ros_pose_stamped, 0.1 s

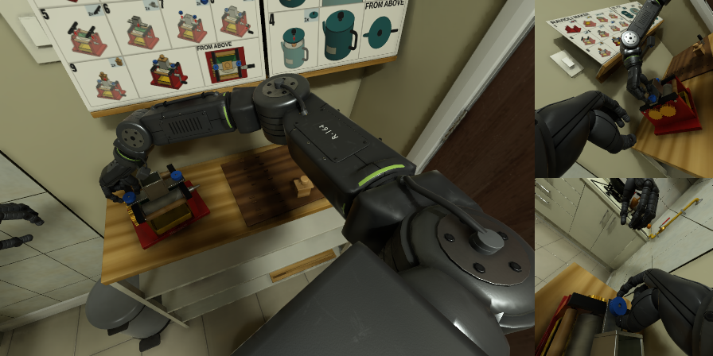R 596 17 139, 1 0 -100, 40 92 1, 13, tips 4 22 104, 21 58 105, 5 37 59, -8 34 53, -18 34 47. L 568 185 199, 23 -39 -89, -45 77 -46, 20, tips 12 -23 104, 18 -56 105, 3 -55 105, -10 -56 102, -23 -58 92. Base. Head -38 50. Camera 115 -46 611, 51 -40 -76, -62 -79 0
right_pose: {position: {x: 0.5964, y: 0.0167, z: 0.1394}, orientation: {x: 0.204, y: 0.979, z: 0.003, w: 0.003}}
right_gripper: {position: 0.0127}
right_thumb: {thumb_x: 0.0040, thumb_y: 0.0222, thumb_z: 0.1039}
right_index: {index_x: 0.0206, index_y: 0.0576, index_z: 0.1053}
right_middle: {middle_x: 0.0052, middle_y: 0.0374, middle_z: 0.0586}
right_ring: {ring_x: -0.0083, ring_y: 0.0343, ring_z: 0.0531}
right_little: {little_x: -0.0182, little_y: 0.0340, little_z: 0.0474}
left_pose: {position: {x: 0.5685, y: 0.1846, z: 0.1990}, orientation: {x: -0.256, y: 0.938, z: -0.226, w: 0.063}}
left_gripper: {position: 0.0198}
left_thumb: {thumb_x: 0.0122, thumb_y: -0.0230, thumb_z: 0.1041}
left_index: {index_x: 0.0177, index_y: -0.0555, index_z: 0.1054}
left_middle: {middle_x: 0.0034, middle_y: -0.0552, middle_z: 0.1048}
left_ring: {ring_x: -0.0105, ring_y: -0.0564, ring_z: 0.1022}
left_little: {little_x: -0.0230, little_y: -0.0578, little_z: 0.0919}
base: {forward: 0.0000, left: 0.0000, turn_left: 0.000}
head: {pan: -0.664, tilt: 0.868}

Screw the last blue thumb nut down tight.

right_pose: {position: {x: 0.5963, y: 0.0167, z: 0.1395}, orientation: {x: 0.205, y: 0.979, z: 0.003, w: 0.003}}
right_gripper: {position: 0.0157}
right_thumb: {thumb_x: 0.0000, thumb_y: 0.0202, thumb_z: 0.1039}
right_index: {index_x: 0.0246, index_y: 0.0586, index_z: 0.1053}
right_middle: {middle_x: 0.0051, middle_y: 0.0374, middle_z: 0.0578}
right_ring: {ring_x: -0.0084, ring_y: 0.0344, ring_z: 0.0531}
right_little: {little_x: -0.0181, little_y: 0.0339, little_z: 0.0466}
left_pose: {position: {x: 0.5685, y: 0.1844, z: 0.1990}, orientation: {x: -0.256, y: 0.938, z: -0.225, w: 0.063}}
left_gripper: {position: 0.0201}
left_thumb: {thumb_x: 0.0123, thumb_y: -0.0227, thumb_z: 0.1042}
left_index: {index_x: 0.0177, index_y: -0.0557, index_z: 0.1054}
left_middle: {middle_x: 0.0034, middle_y: -0.0554, middle_z: 0.1049}
left_ring: {ring_x: -0.0105, ring_y: -0.0571, ring_z: 0.1023}
left_little: {little_x: -0.0230, little_y: -0.0585, little_z: 0.0916}
head: {pan: -0.662, tilt: 0.867}
